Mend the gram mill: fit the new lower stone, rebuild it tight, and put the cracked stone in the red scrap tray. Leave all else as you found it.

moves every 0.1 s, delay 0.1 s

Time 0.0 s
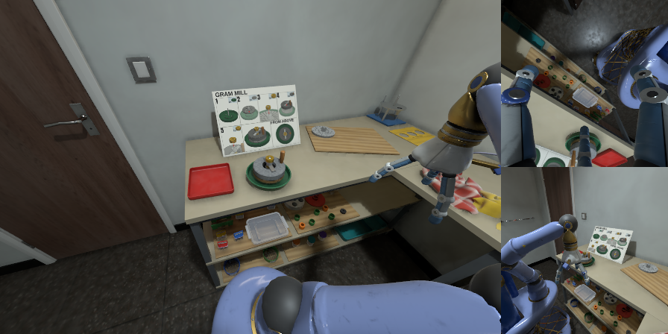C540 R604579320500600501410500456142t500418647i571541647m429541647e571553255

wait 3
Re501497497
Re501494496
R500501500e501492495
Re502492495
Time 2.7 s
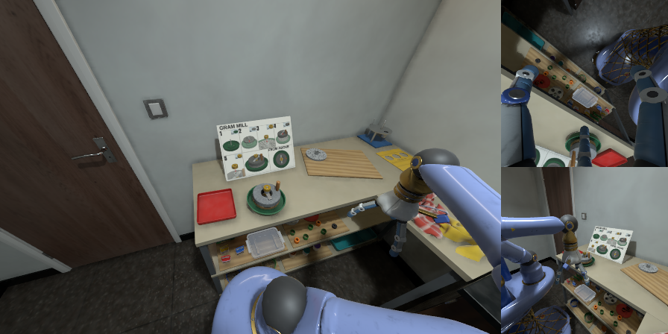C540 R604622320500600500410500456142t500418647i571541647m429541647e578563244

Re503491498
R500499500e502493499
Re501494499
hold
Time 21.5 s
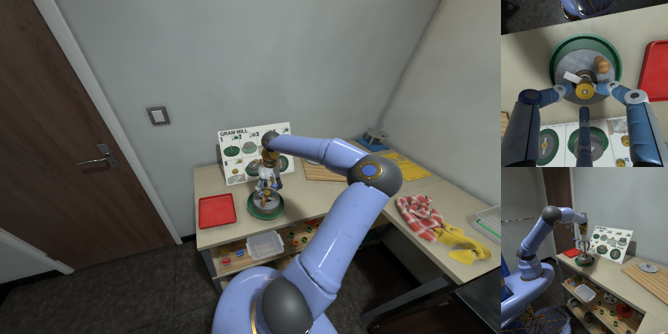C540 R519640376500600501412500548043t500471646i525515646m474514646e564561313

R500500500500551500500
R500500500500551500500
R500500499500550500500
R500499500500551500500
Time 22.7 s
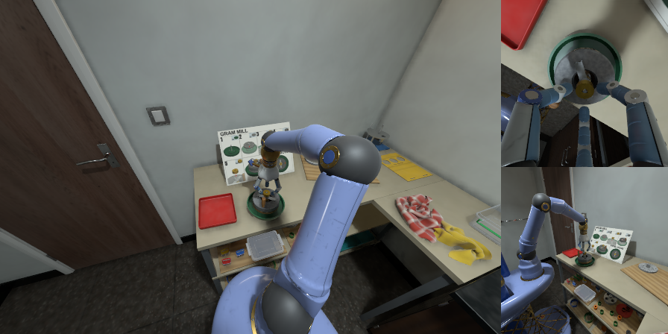C540 R517640379500600499591500541043t500471646i525515646m474514646e543546307

R501505500500536500500e503502502
R500510500500523500500e505504504
R500512500500513500500e505504505
R500511500501506500500
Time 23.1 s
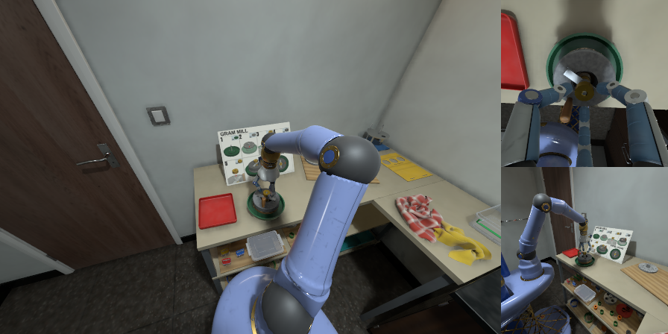C540 R518642380500600499597500478043t500471646i525515646m474514646e544547308

R499506500
R500502500500500500500
R500500500
hold
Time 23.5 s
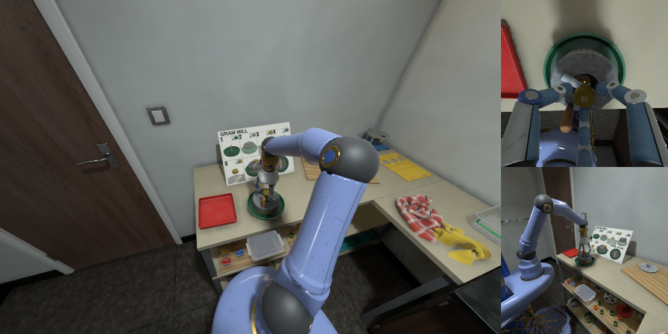C540 R518645381500600500596500472043t500471646i525515646m474514646e545548310

Rt500502500i498499500m502499500
Rt500508500i493496500m507496500
Rt500501500i498499500m502499500
Rt500506498i491495497m509495497
Rt500503500i497499500m503499500
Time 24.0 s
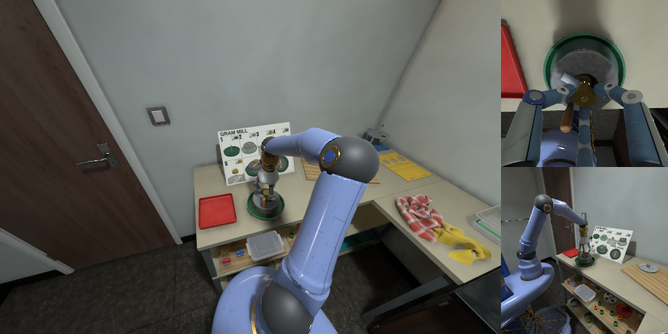C540 R518645380500600500596500472034t500476646i521512646m478512646e545548310

Ri497499501m503499501
Rt500499500i500500501m500500501
Rt500504498i492495496m508495496
Rt500510495i485491491m515491491
Rt500513494i483490490m517490490
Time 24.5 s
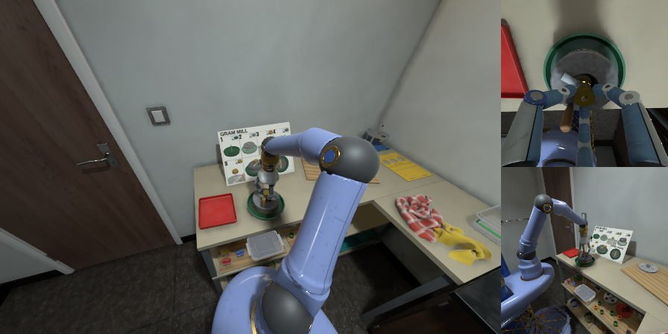C540 R518645380500600500596500472029t500477646i519511646m481511646e545548310

Ri484491491m516491491
Rm516492492
hold
Ri484492492
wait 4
R500498500
hold
hold
R500497500500494500500
R500496500500485500500
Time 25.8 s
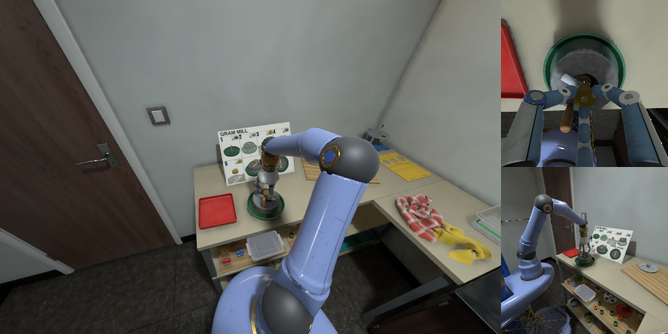C540 R518645380500600499596500472026t500479645i518510645m482510645e545548310

R500497500500470500500
R500497500500457500500
R500497500500452500500
R500497500500452500500m517492491
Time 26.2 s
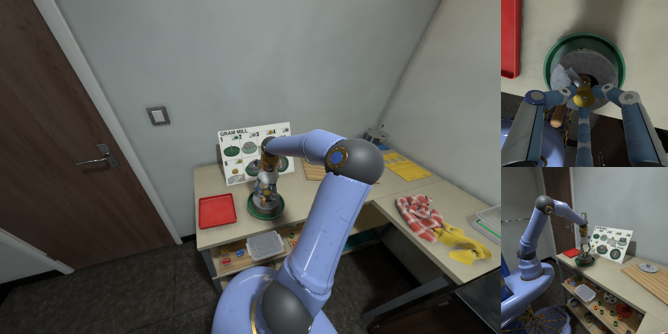C540 R517645380500600499599500515026t500479645i518511645m481510646e549550310

R500497500500452500500
R500497499500451500500
R500497499500451500500
R500497499500451500500
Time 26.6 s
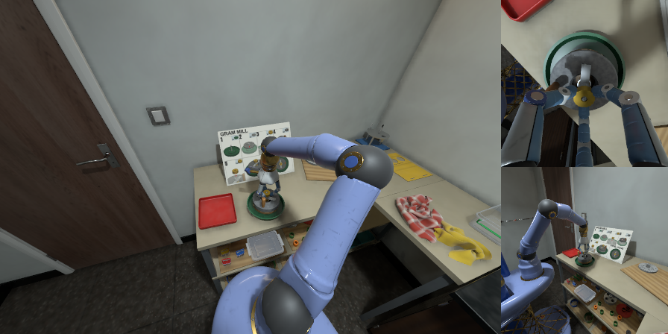C540 R516645379501600500570500571026t500479645i517511645m481510646e557555312

R500497499500452500500
R500498500500452500500
R500498500499452500500
R500497499499451500500i485490491m518493491
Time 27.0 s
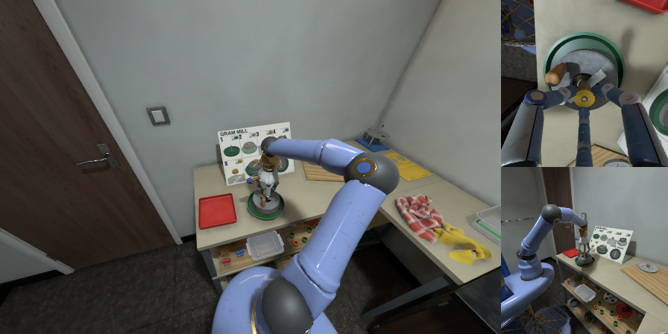C540 R517645377501600501495500600026t500479645i518511646m481510646e564561314

R501497499500451500500
R501498499500451500500
R500498500500451500500
R500498500500451500500
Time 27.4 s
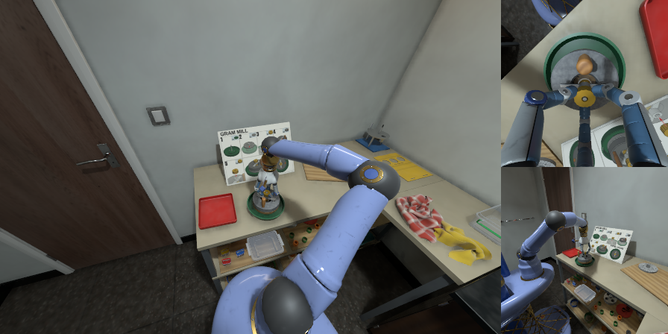C540 R518645376500600501429500570026t500480645i518510646m482511646e570568317

R500498499500451500500
R500498499500451500500i483491491m516491491
R500498499500451500500e508518507
R500498499500451499500
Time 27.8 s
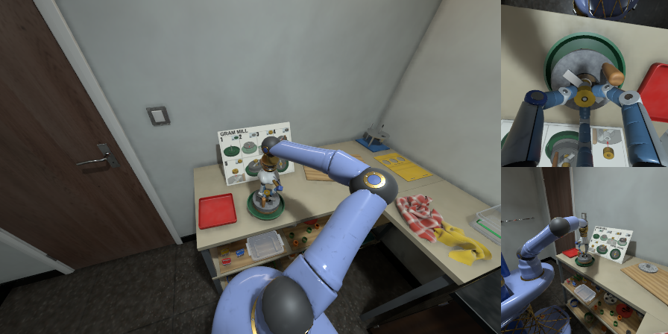C540 R520645376500600501401500513026t500479645i518510646m482511646e574575319

R500497500500451500500
R500497500500451500500e506517506
R500498499500451500500
R500498499500451500500m518493491e502507502
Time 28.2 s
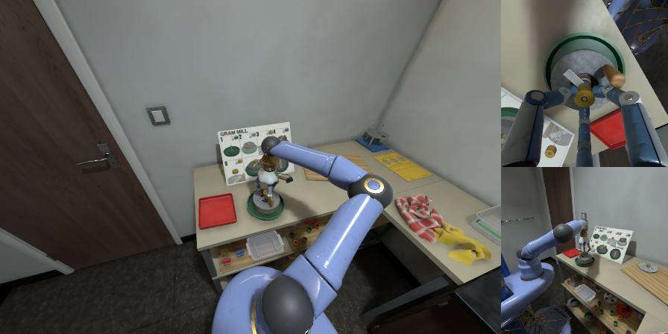C540 R521645377499600500418499442026t500479645i518511646m482510646e577583322

R500498500501450500500e500501500
R500498500501451500500
R500498500500451500500e500498499
R500498500500454500500
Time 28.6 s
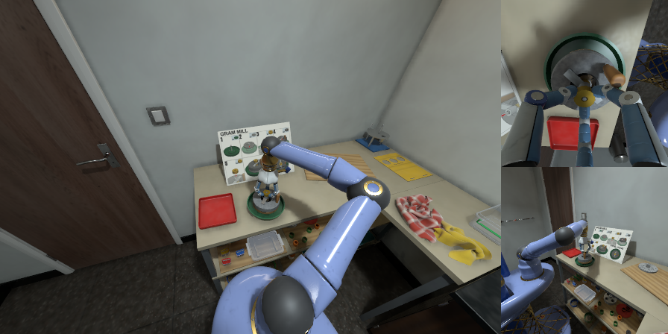C540 R521645379499600500488500401026t500479645i518511646m482511646e578586323

R500498500500465500500
R500498500500478500500
R500498500500490500500
hold
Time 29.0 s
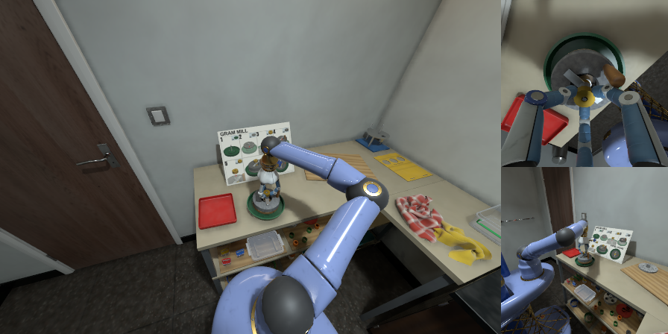C540 R520645380500600500540500408026t500479645i518511646m482511646e578587323

hold
Rt500508497i488493494m514494494
Rt500503499i496497498m505498498
Rt500499500i501500500m499500500
Rt500499500i501501500m499501500
Rt500498500i501501500m499501500
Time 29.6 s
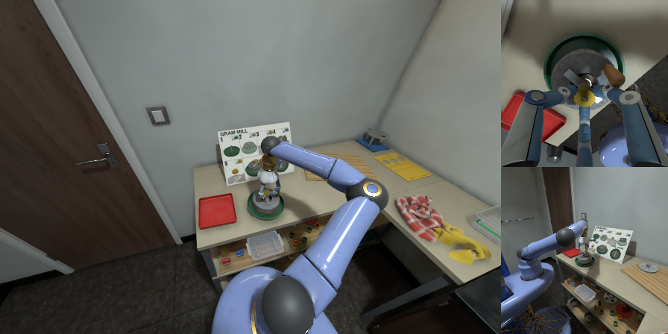C540 R520645380500600500542500409029t500478645i519512646m480511646e578587323

Rt500498500i502501500m499501500
Rt500497500i504501500m497502500
hold
Ri504501500
Ri504501500
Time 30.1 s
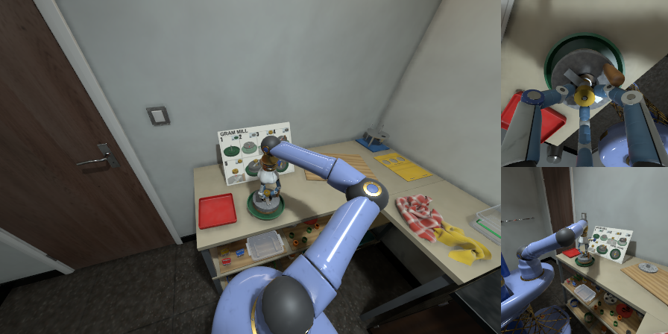C540 R520644380500600500542500409035t500475645i520513646m478513646e578587323

R501499500500501500500
R501495500500506500500i504501500
R500491500500512500500
R500488499500516500500
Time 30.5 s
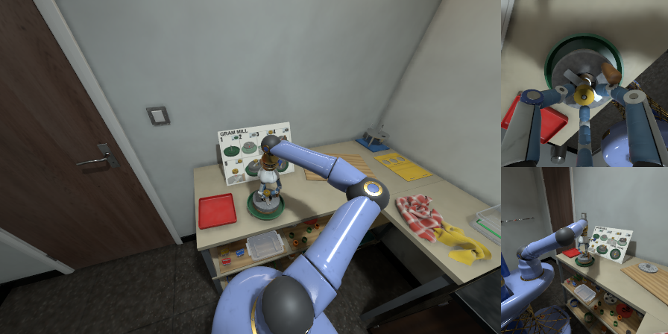C540 R520643380500600500538500408037t500474645i523514646m477514646e578586323

R500488499500520500500t500499500m499500499
R500493500500532500500t500498501i500500501m498501500
R500498500500544500500t500497501i500500501e495486495
R500500500500549500500
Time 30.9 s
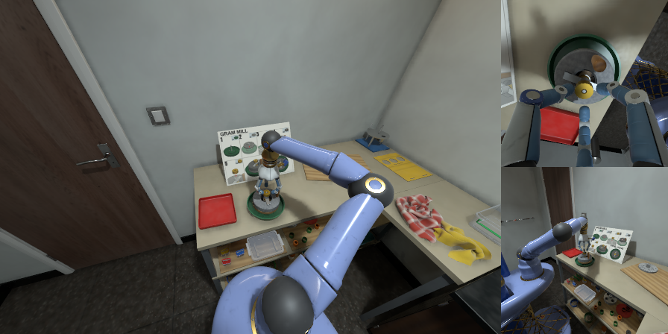C540 R521639379500600500495500400040t500473646i525515646m476514646e576581321

R500500500500551500500
R500499500500552500500t500499500
R500499500500551500500i501500500
R500500500500551500500e491484493
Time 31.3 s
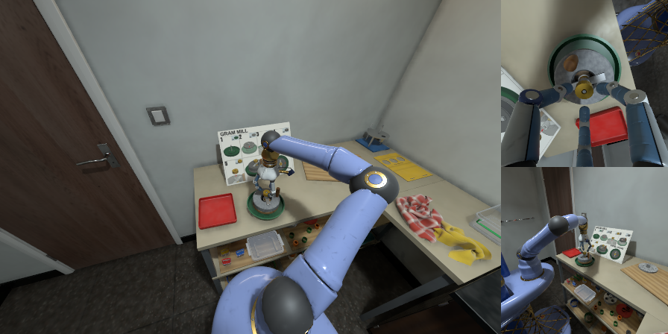C540 R521639378500600500434500425042t500471646i525515647m475515646e573573318

R500500500500551500500
R500499500500551500500
R500499500500550500500
R500499500500551500500
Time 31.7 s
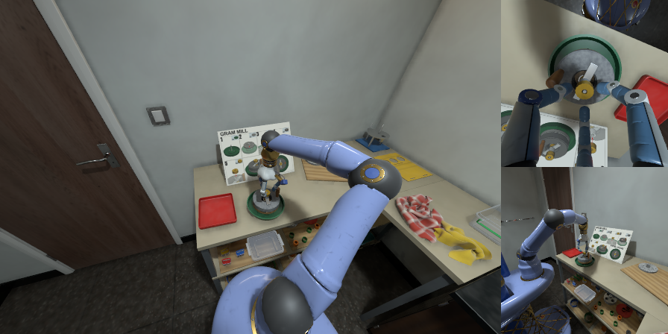C540 R520639376500600500400500502043t500471646i526515647m475515646e568565315

R500500500501551500500
R500500500501551500500
R500499500500550501500
R500499500500550501500
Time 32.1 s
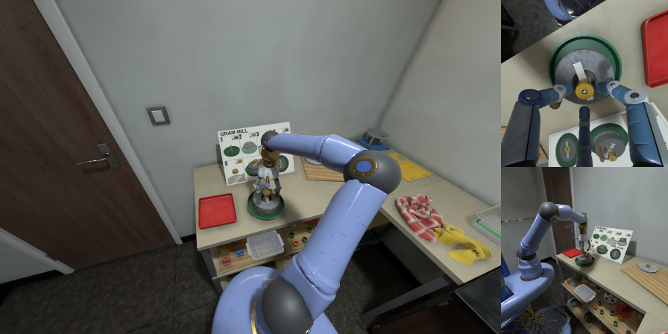C540 R518639376501600501423500564043t500471646i526515647m475515646e561557312

R500500500500551500500
R500500500500551500500
R500499500500550500500
R500499500500550500500
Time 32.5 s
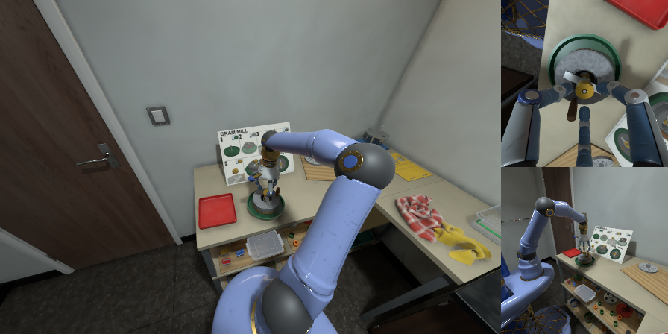C540 R517639377501600500499500600043t500471646i526515647m475515646e554552310

R500499500500551500500
R500500500500550500500
R500500500500551500500
R500499500500550500500
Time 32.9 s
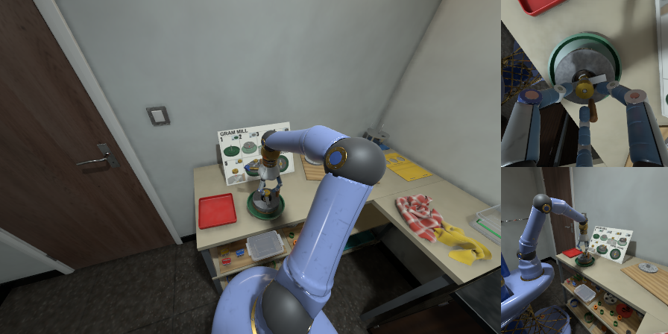C540 R516639379500600499562500579043t500471646i526515647m475515646e546548308

R500499500500550500500e491495497
R500500500501551500500e498498499
R500501500500548500500e502500500
R501506499500537500500e504503502
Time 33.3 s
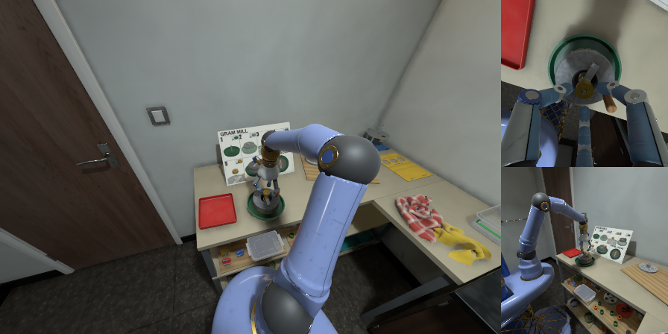C540 R517639380500600500600500505043t500471646i526515647m475515646e543546307

R500511500500523499500
R500512500500512500500
R499510500500505500500
R500506500500502500500
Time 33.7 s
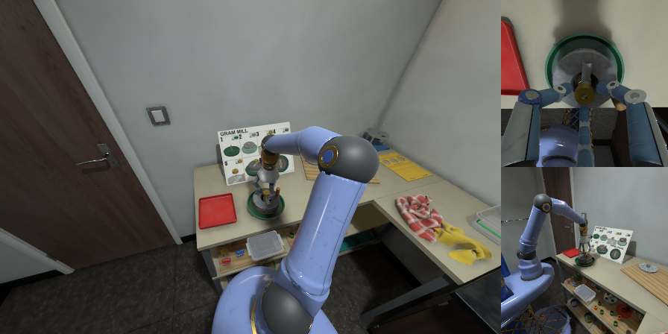C540 R518644380500600499596500473043t500471646i526515647m475515646e544547309

hold
hold
hold
Rt500505500i496498500m504498500
Rt500509500
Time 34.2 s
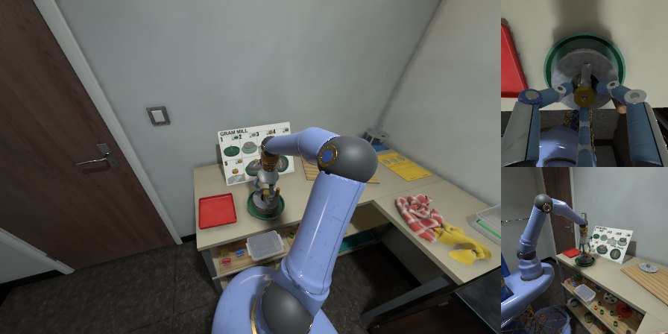C540 R518645380500600499596500472043t500471646i526515647m475515646e544548310

Rt500504500i496498500m504498500
Rt500504500i496498500m504498500
Rt500499500i496498500m504498500
Ri496498500m504498500
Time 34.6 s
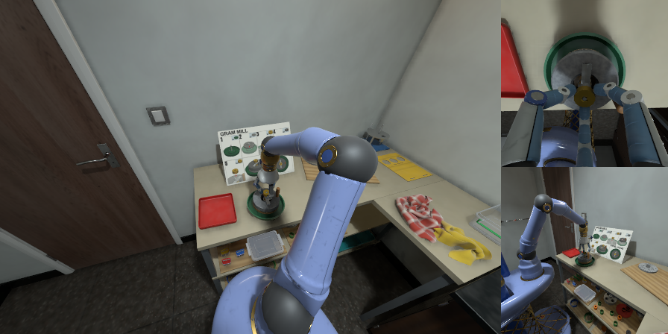C540 R518645380500600499596500473031t500477647i521512647m480512646e544548309

Rt500504498i495497498m504497498
Rt500511496i489494494m511493494
Rt500516494i482490490m517490490
hold
hold
Rt500513494i484490491
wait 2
R501498500500494500500
R501496500500485500500
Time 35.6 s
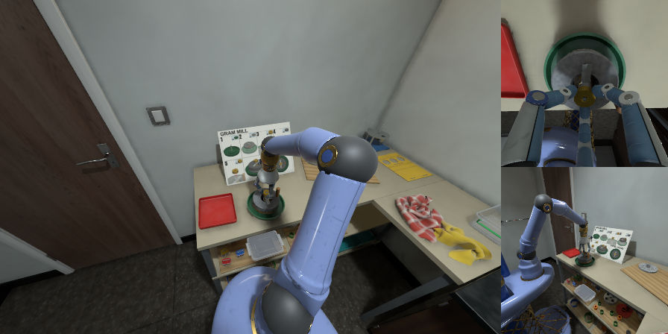C540 R518645380500600499596500473026t500479646i518511646m483511645e544548309

R500496499500470500500
R500497499500458500500
R500497500500452500500
R500497500500452500500
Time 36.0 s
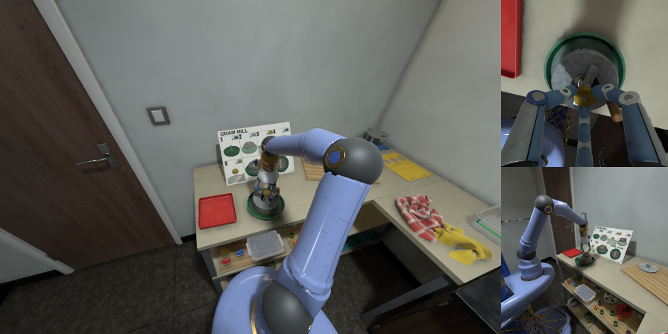C540 R517644380500600499599500514026t500479646i518511646m482510646e548549310

R500497500500452500500m517492491
R500497500500450500500
R500497500500451500500
R500497499500452500500
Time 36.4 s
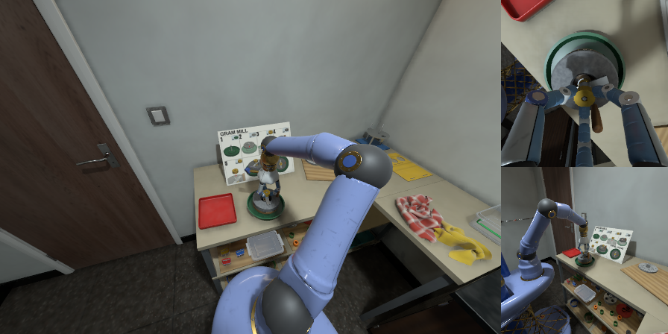C540 R516644378501600499563500578026t500479646i517511646m482510646e556554312

R500497499500451500500i485489491m517494492
R500498500500451500500
R500498500500451500500
R500497500500451501500
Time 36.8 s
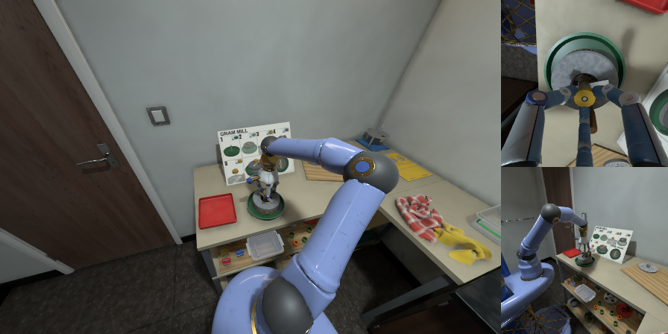C540 R517644377501600500494500600026t500479646i517511646m482510646e563560314

R500498500499451501500
R500498499500452500500
R500498499500452500500
R500498500500450500500
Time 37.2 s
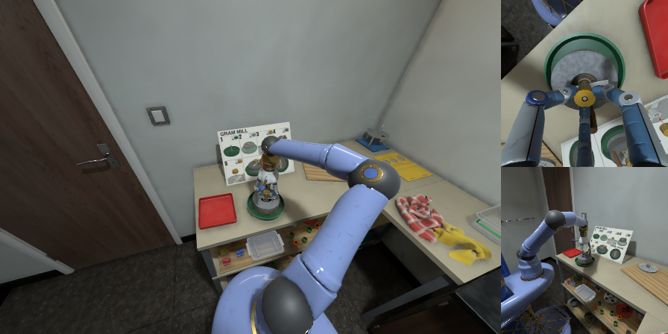C540 R518644376500600501429500570026t500479646i518511646m482511646e569567316

R500498500500450500500t500513494i485488491m518492491
R500497499500451499500
R500498499500452499500
R500498499500451500500e508518507
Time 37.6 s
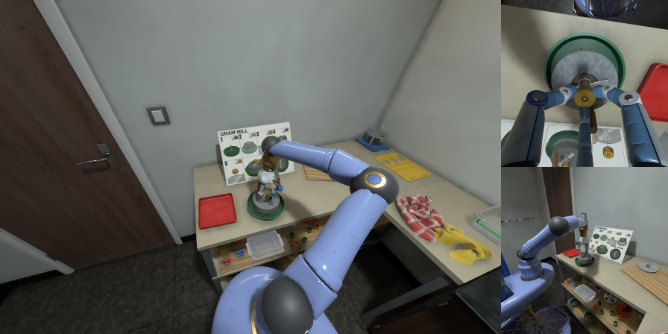C540 R520644376500600501400500503026t500479646i518511646m482511646e574574318

R500498500500450500500
R499498500500451500500
R499498499500452499500e504516507
R500498499500451499500
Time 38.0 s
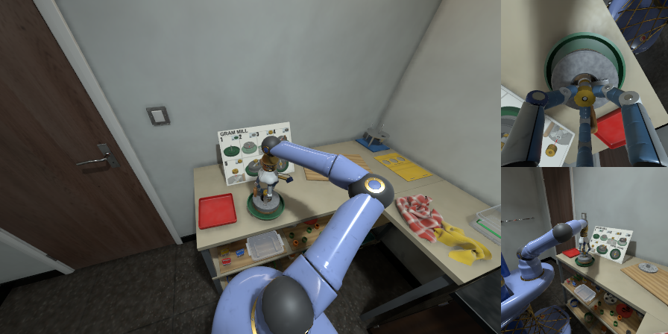C540 R521644378499600501424500435026t500479646i518511646m483511646e577582321

R500498499500451500500e500502501
R500498499500450500500
R500498499500450500500e499497499
R500498500500453500500
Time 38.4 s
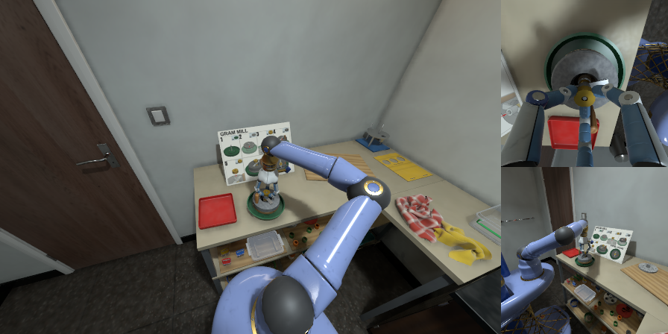C540 R521644379499600500488500401026t500479646i518511646m483511646e578586323

R501498500500465499500
R501498500500479500500
R501498499501490500500
hold
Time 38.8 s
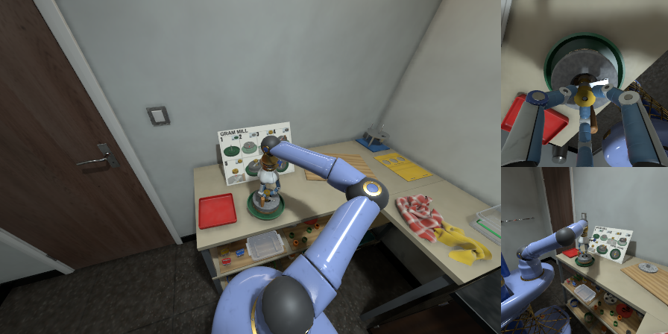C540 R520644380499600499540499408026t500479646i518511646m483511646e578587323

Rm517493491
hold
hold
Rt500511495i488492493m513495493
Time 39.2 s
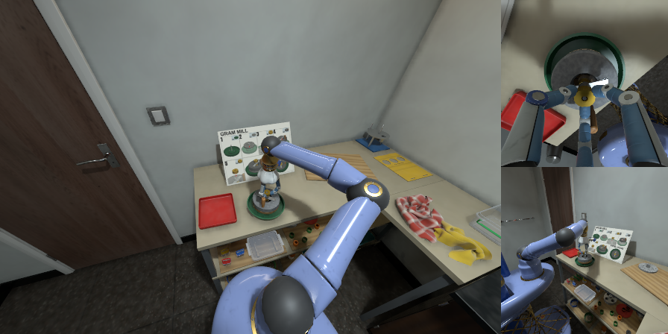C540 R520644380499600500543500409026t500479646i518511646m483511646e579587323

Rt500504498i496497498m505498498
Rt500499500i501500500m499500500
R500498500t500499500i501501500m499501500
Rt500499500i502501500m499501500
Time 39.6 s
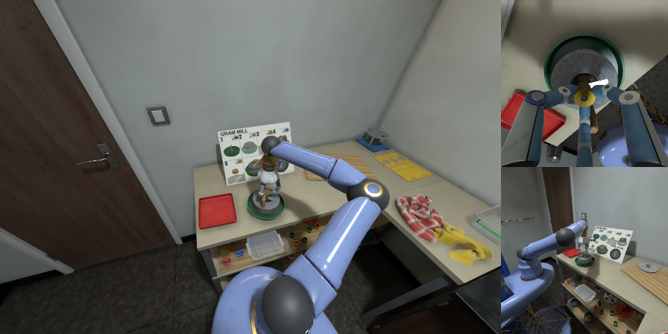C540 R520644380499600500543500409028t500477646i519511646m482511646e579587323

Rt500498500i502501500m499501500
Rt500494500i505503500m495503500
Rt500495500m494504500
Ri504502500m493504500
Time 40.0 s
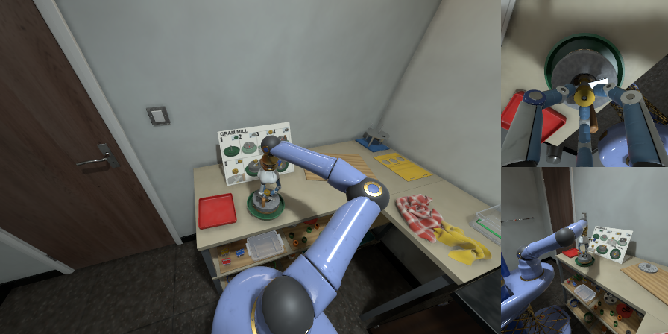C540 R520644380500600500542500409033t500474646i521513646m480512646e578587323

Rm494504500
R500499499500501500500m495504500
R500495500500507500500
R500490500500513500500
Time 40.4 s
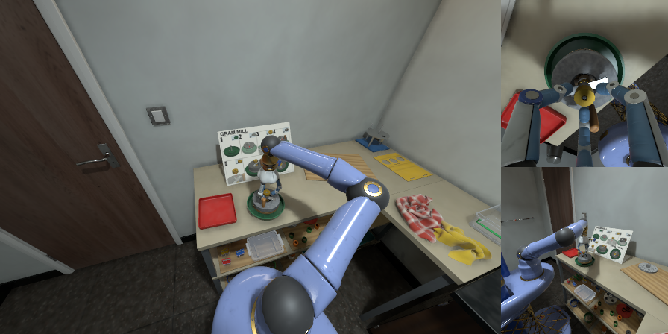C540 R520644380500600500542500409043t500471646i525514646m473515646e578587323

R500488500500516500500m501500500
R500489500500520500500m503498500
R500493500500532500500
R500498500500544500500
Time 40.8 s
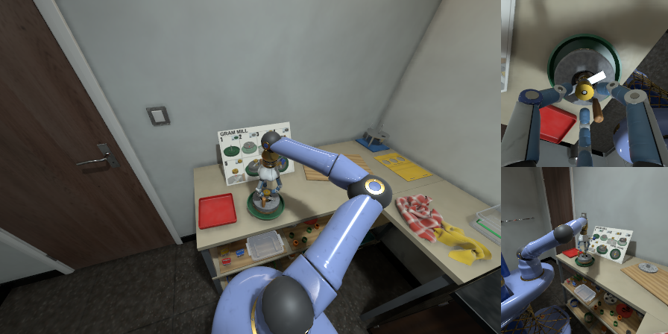C540 R520639380500600500518500402044t500471646i525515646m472516646e577582322

R500500500500549500500
R500499500500550500500
R500499500500551500500e493484493
R500500500500551501500
